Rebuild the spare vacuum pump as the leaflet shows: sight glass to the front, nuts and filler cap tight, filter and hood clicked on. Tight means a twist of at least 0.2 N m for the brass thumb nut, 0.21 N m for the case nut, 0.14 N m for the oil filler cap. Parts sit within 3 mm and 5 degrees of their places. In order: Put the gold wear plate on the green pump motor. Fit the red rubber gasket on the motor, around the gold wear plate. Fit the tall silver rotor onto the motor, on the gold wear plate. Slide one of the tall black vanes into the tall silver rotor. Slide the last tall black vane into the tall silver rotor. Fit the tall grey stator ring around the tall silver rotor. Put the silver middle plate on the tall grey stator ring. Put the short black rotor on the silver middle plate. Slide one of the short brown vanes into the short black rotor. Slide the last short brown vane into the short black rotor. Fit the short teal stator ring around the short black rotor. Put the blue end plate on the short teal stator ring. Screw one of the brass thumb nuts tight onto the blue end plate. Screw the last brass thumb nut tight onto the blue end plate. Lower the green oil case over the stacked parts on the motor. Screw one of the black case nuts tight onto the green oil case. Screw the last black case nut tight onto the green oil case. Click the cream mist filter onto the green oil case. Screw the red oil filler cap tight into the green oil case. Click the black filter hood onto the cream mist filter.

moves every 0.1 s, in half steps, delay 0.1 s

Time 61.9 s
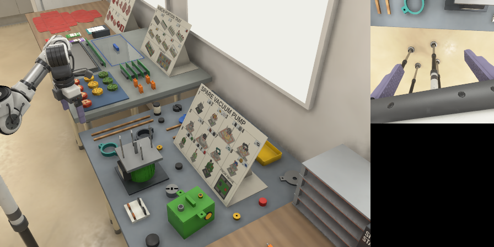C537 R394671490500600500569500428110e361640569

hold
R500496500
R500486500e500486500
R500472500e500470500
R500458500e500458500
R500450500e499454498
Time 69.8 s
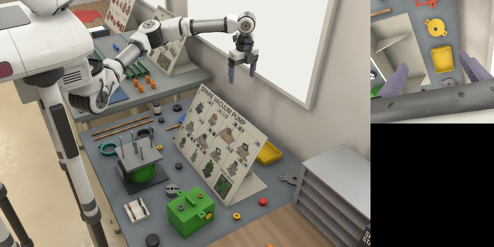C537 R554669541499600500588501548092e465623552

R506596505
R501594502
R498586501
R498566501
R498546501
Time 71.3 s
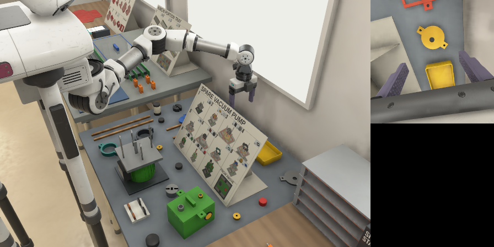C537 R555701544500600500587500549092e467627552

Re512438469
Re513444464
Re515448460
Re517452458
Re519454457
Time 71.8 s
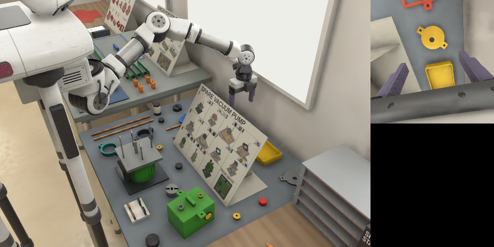C537 R555701544500600500587500549092e470611543

Re520460456
Re519466454
Re514476465
hold
hold
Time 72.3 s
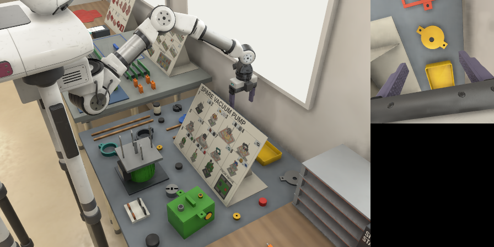C537 R555701544500600500587500549092e475601532

hold
R498514501
R498532501e499526520
R498558504e499546533
R498576504e501560536
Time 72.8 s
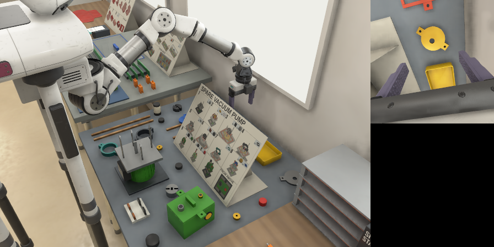C537 R555705544500600500587500549092e476604533

R500584503e504566534
R501580502e505568531
R501562502e500558524
R501542502e498542518
R500520500
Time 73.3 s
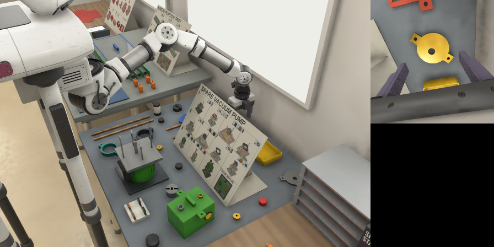C537 R555725545500600500587500549092e477621542

hold
hold
hold
hold
R500500500e506488488
Re514476475
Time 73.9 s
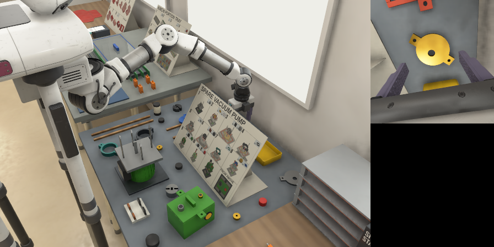C537 R555726545500600500587500549092e477623543

Re518472467
Re518474470
hold
hold
hold
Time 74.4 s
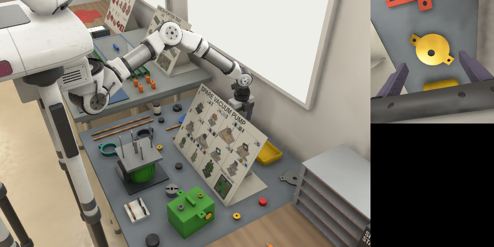C537 R555726545500600500587500549092e480617537

hold
R500512500
R501526502e500526510
R501540502e497540517
R501544502e497544517
